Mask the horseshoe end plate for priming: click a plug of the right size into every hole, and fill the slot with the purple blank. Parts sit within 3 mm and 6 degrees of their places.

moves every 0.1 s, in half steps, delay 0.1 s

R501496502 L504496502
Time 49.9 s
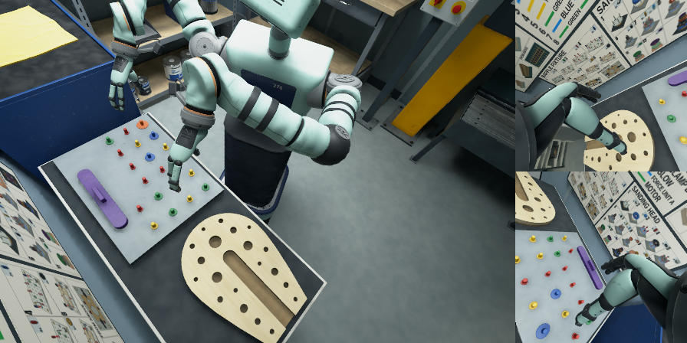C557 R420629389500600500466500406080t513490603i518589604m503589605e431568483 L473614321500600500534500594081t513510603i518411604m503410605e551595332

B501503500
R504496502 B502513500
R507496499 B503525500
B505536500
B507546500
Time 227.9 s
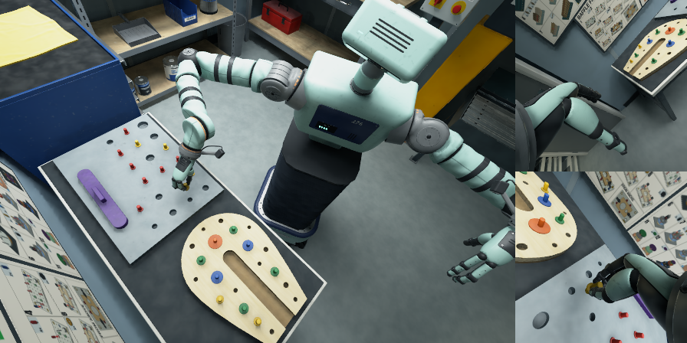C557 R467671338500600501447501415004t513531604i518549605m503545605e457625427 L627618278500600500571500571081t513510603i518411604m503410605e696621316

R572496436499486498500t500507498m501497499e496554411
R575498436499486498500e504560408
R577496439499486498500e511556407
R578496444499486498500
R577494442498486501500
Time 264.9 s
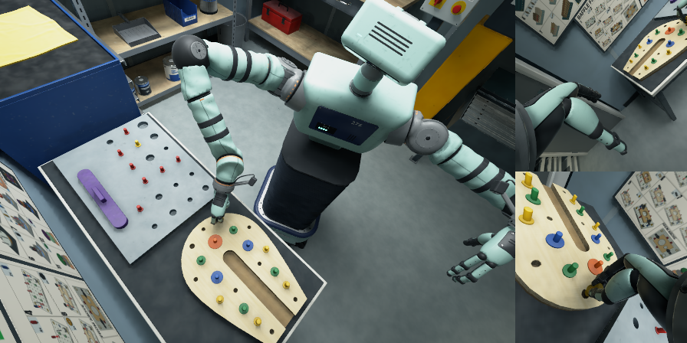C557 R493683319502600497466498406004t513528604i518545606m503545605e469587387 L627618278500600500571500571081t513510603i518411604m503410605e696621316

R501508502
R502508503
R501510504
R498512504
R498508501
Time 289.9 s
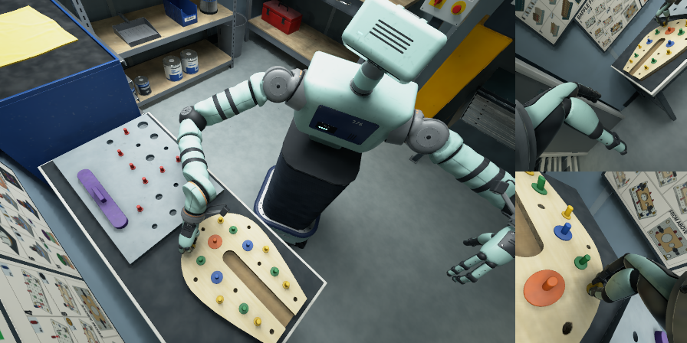C557 R472687298500600500462500407004t514530605i518547606m504546605e464648392 L627618278500600500571500571081t513510603i518411604m503410605e696620316

R500510500t500510496i499493497m500498499
Rt500510497
hold
Ri499496499
hold
R497500502
R497496502
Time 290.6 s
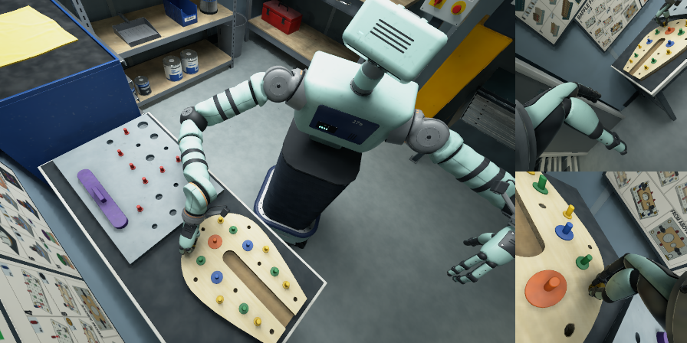C557 R473688298500600500462500407003t513530605i517545605m503547605e464649392 L627618279500600500571500571081t513510603i518411604m503410605e696621316

R497492502
R497488502
hold
hold
hold
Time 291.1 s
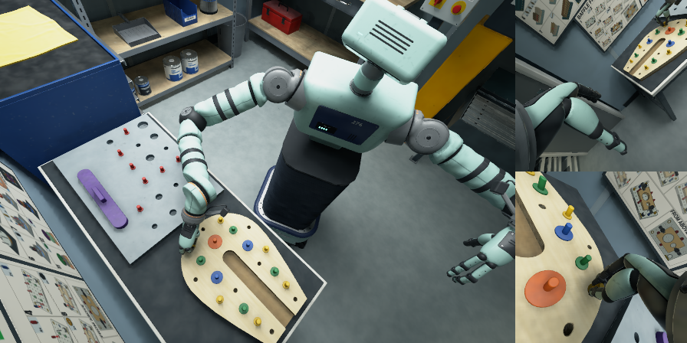C557 R473687298501600501462501407004t513530605i517545606m503547605e464648392 L627618278500600500571500571081t513510603i518411604m503410605e696620316

hold
hold
hold
Rt499510497m501495498
hold
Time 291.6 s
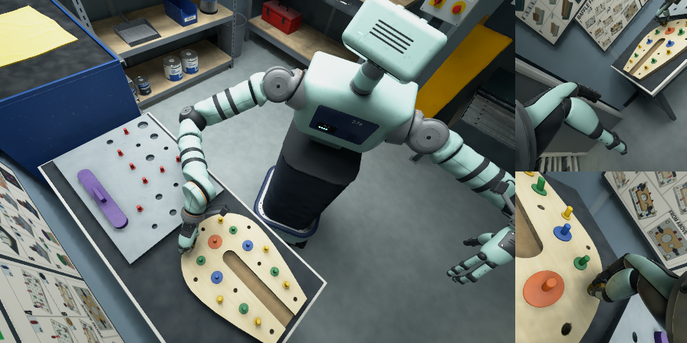C557 R472686298500600500462501407003t513530605i517546606m503547606e464648392 L627618278500600500571500571081t513510603i518411604m503410605e696620316

R500494503
R500492503
R500488503
R501486502
R501486502m500496498
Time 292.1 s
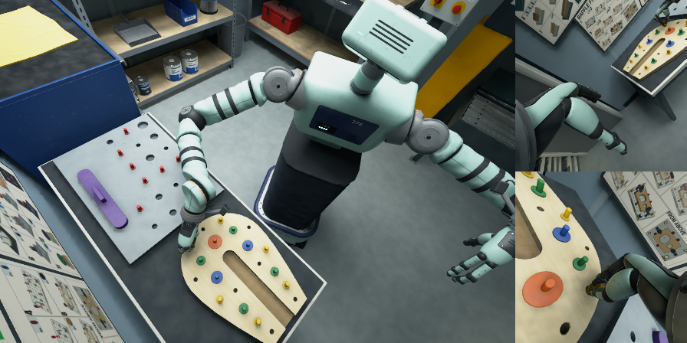C557 R472685298500600500462500407004t513530605i517546606m504548606e463647392 L627618278500600500571500571081t513510603i518411604m503410605e696620316

R501488502
R501492502
R500494503
hold
hold
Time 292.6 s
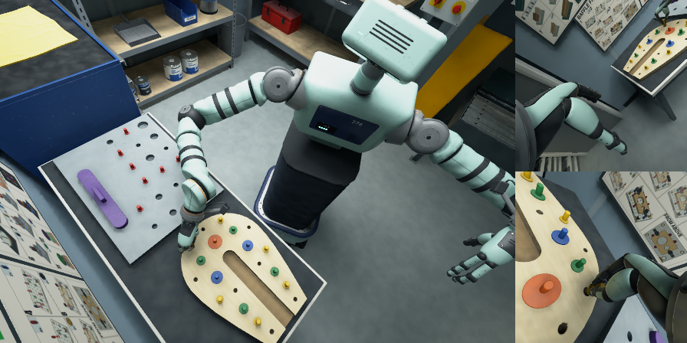C557 R472683298500600500462500407003t513530605i517546606m503548606e463646392 L627618278500600500571500571081t513510603i518411604m503410605e696620316

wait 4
Rt499509497m500495498
hold
R501498502
R503500500
R503502500m501494497
R501504502
R501506502
